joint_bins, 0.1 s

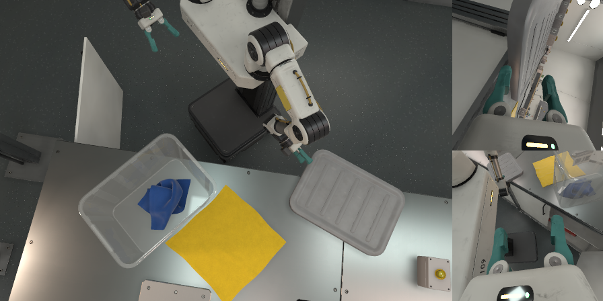R joints 20 -1 10 147 -121 -69 -146, 282 -59 372, -6 83 -56, 100 9 3, 72. L joints 81 93 0 116 18 -99 -83, 56 499 46, -15 93 -33, -1 33 94, 51. Torso joints 780. Camera 498 538 1296, -17 -20 -97, -80 59 2

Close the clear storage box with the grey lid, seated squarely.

128 128 128 128 128 128 128 255 128 134 128 120 128 126 130 181 128
